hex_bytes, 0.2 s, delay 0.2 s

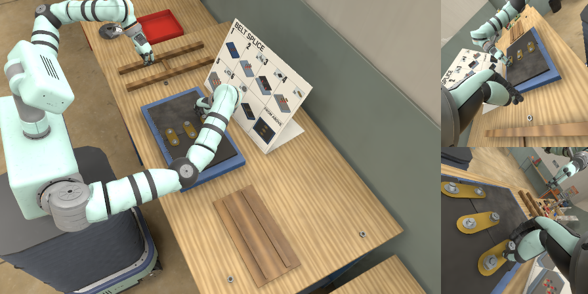R -59 979 787, -2 100 2, -75 -3 66, 26, tips 13 20 104, 18 59 105, 4 58 105. L -276 884 966, -1 100 0, -78 -1 63, 0, tips 11 -49 99, 17 -33 102, 4 -36 102. Base. Camera 1887, 0 83 55, 100 0 0

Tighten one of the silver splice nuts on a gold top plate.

800800800800800800CE28008138008007ED8008007E1801800800800800800800FFF800800800800800800800800800800800800
